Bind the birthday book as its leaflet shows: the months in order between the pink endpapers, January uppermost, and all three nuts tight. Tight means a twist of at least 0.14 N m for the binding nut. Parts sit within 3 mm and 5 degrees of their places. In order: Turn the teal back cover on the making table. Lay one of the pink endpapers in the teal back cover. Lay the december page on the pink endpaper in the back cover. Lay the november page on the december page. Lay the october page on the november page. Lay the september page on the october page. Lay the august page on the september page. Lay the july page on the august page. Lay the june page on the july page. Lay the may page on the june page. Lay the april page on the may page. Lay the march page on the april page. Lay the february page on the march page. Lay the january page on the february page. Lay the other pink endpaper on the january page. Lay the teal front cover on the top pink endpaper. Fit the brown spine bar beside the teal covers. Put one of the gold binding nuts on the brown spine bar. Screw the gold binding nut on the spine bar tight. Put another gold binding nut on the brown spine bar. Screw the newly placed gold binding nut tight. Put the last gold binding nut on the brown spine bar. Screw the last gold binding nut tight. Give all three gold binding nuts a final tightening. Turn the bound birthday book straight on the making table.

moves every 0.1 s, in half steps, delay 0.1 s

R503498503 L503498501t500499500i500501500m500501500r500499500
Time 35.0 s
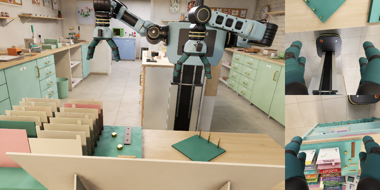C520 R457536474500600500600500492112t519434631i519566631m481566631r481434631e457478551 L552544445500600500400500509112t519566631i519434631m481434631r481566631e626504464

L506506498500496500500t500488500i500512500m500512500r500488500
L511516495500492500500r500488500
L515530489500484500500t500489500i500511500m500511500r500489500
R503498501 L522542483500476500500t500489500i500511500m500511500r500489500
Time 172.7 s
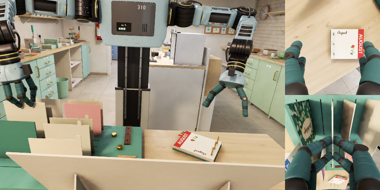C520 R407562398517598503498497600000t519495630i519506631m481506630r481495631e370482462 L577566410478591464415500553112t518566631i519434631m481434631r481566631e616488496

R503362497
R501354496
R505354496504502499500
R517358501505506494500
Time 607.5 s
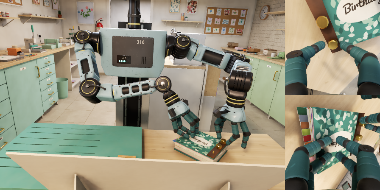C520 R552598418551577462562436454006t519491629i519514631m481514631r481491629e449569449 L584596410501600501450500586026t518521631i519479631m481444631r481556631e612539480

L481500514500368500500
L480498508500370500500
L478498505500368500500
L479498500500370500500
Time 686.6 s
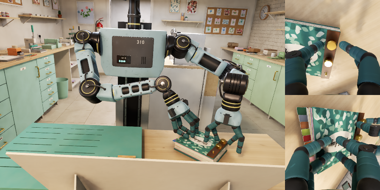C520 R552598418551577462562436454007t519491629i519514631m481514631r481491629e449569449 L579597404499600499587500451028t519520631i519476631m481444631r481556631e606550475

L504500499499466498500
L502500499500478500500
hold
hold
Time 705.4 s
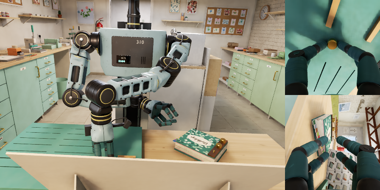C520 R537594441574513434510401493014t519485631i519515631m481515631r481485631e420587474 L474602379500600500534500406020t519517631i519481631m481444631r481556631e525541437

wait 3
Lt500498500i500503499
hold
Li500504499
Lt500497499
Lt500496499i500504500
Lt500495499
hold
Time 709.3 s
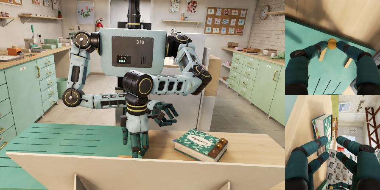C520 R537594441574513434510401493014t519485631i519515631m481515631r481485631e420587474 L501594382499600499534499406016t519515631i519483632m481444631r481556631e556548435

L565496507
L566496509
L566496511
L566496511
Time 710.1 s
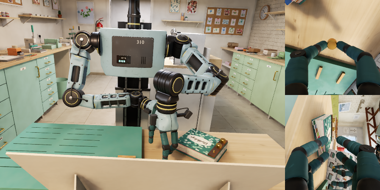C520 R537594441574513434510401493014t519485631i519515631m481515631r481485631e420587474 L523593384499600499534499406016t519515631i519483632m481444631r481556631e574549441

L562496510
L564498509
L565498507
L567500506
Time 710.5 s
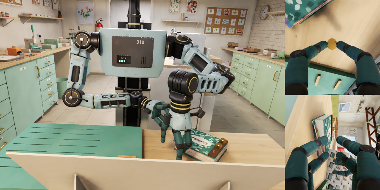C520 R537594441574513434510401493014t519485631i519515631m481515631r481485631e420587474 L533593385499600499534499406016t519515631i519483632m481444631r481556631e581549444

L565500507
L563500508
L561500508
L554498506
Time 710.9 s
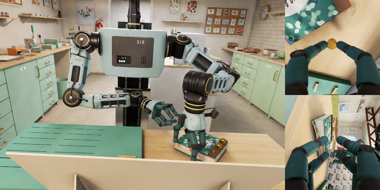C520 R537594441574513434511401493014t519485631i519515631m481515631r481485631e420587474 L544593386499600499534500406016t519515631i519483632m481444631r481556631e588548449

L550498505
L541496504
L533498504
L523498506
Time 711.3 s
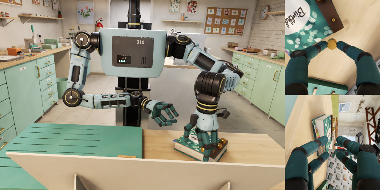C520 R537594441574513434511401493014t519485631i519515631m481515631r481485631e420587474 L553593387499600499534500406016t519515631i519483632m481444631r481556631e593547452

L516498503
L509498503
hold
hold
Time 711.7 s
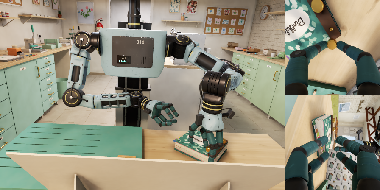C520 R537594441574513434511401493014t519485631i519515631m481515631r481485631e420587474 L557593387499600500534500406016t519515631i519483632m481444631r481556631e595546454

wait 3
L496498501
L494498502
hold
hold
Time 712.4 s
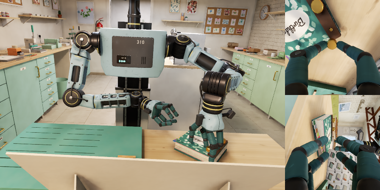C520 R537594441574513434511401493014t519485631i519515631m481515631r481485631e420587474 L557593387499600500534500406016t519515631i519483632m481444631r481556631e595546454

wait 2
L503498503
L508498504
L513498508
L518500509
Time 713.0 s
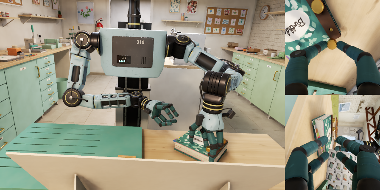C520 R537594441574513434511401493014t519485631i519515631m481515631r481485631e420587474 L557593388499600500534500406016t519515631i519483632m481444631r481556631e595546454

L520500511
L520500511
L518498509
L513498508
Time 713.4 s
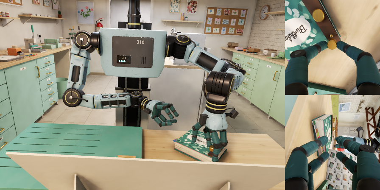C520 R537594441574513434511401493014t519485631i519515631m481515631r481485631e420587474 L560593389499600499534500406016t519515631i519483632m481444631r481556631e597546456

L508498506
L504498505
hold
hold
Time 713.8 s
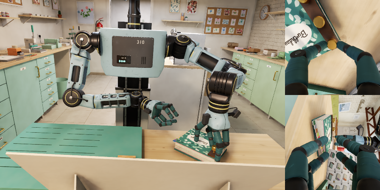C520 R537594441574513434511401493014t519485631i519515631m481515631r481485631e420587474 L562593390499600499534500406016t519515631i519483632m481444631r481556631e598545457

hold
L499502503
L499504504
L499506504
L499504503
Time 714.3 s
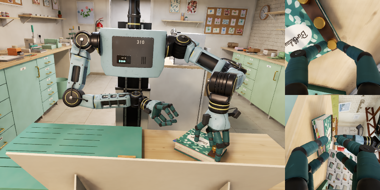C520 R537594441574513434511401493014t519485631i519515631m481515631r481485631e420587474 L563594390499600500534500406016t519515631i519483632m481444631r481556631e598545458

L499504503
L498506501
hold
L498504501
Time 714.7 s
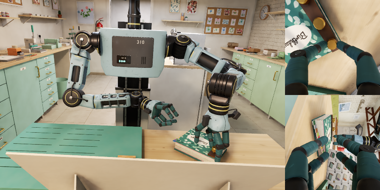C520 R537594441574513434511401493014t519485631i519515631m481515631r481485631e420587474 L563595390499600500534500406016t519515631i519483632m481444631r481556631e598546458

L499502503
hold
hold
hold
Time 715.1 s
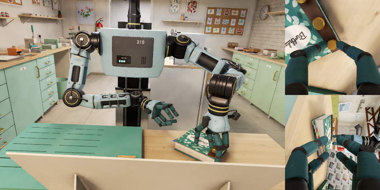C520 R537594441574513434511401493014t519485631i519515631m481515631r481485631e420587474 L563595390499600500534500406016t519515631i519483632m481444631r481556631e598546458

R501498496503500503500
R505498490507500508500
R511496482513498515500
R516494476516498518500
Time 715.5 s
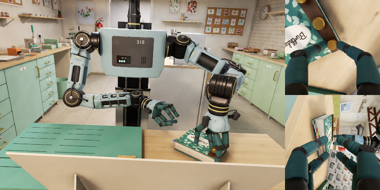C520 R538594439573516434513401490014t519485631i519515631m481515631r481485631e420587474 L563595390499600500534500406016t519515631i519483632m481444631r481556631e598546458

R520494471520496525500e531480446
R523492466523496528500
R526490463527494532500
R526490463529494533500
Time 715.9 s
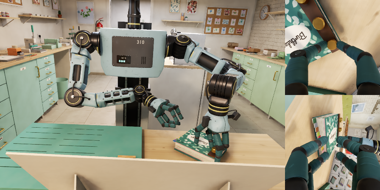C520 R541593434571533438527406480014t519485631i519515631m481515631r481485631e425584466 L563595390500600500534500406016t518515631i519483632m481444631r481556631e598546458

R526490463529494533500 L497498503
R526490463529494533500
R526490463529496533500
R525490461529496533500 L499498503
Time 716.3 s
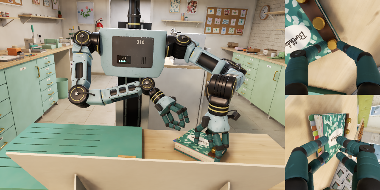C520 R546593427564555447544417467014t519485631i519515631m481515631r481485631e434579457 L563596390500600499534500406016t518515631i519483632m481444631r481556631e598546458

R524490463528496531500
R521494466525496528500
R519502473519496521500
R517514480512498513500
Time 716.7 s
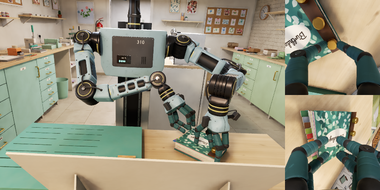C520 R549592422555572457557430457014t519485631i519515631m481515631r481485631e445572451 L563596390499600500534500406016t518515631i519483632m481444631r481556631e598546458

R513520488506498506500
R508522493
R503520497
R500518500
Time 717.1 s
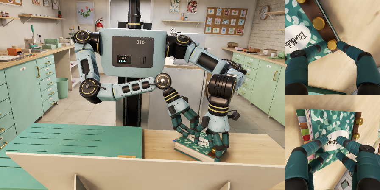C520 R552596419551577462562437454014t519485631i519515631m481515631r481485631e449569450 L563596390499600500534500406016t518515631i519483632m481444631r481556631e598546458

R498514501
R498514501t500499501
R498514501r500497501
R498514501t500496502
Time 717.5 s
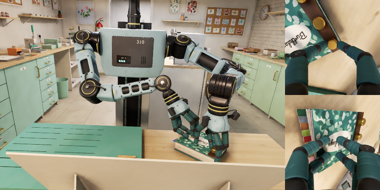C520 R552597419551577462562436454010t519489630i519515631m481515631r481489630e449569450 L563595390500600499534500406016t518515632i519483632m481444631r481556631e598546458

R498514501t500494502r500494502
Rt500493503r500493503
Rt500491503r500491503
Rt500490503
Rt500489504r500489504
Rt500488504r500488504
Rt500487504r500487504 L499498503500506500500
Rt500486504r500487504 L499498503500516500500
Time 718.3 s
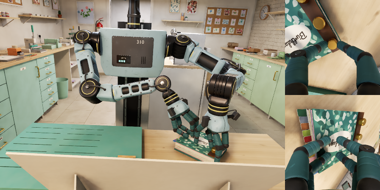C520 R552597419551577462562436454009t519489630i519515631m481515631r481489629e449570450 L563595390500600499534500406016t518515632i519483632m481444631r481556631e598546458

Rt500486504r500486504 L498498507500532500500
Rt500485504r500485504 L499498509500546500500
Rt500484504 L497498511500562500500
Rr500484504 L498500513500576500500
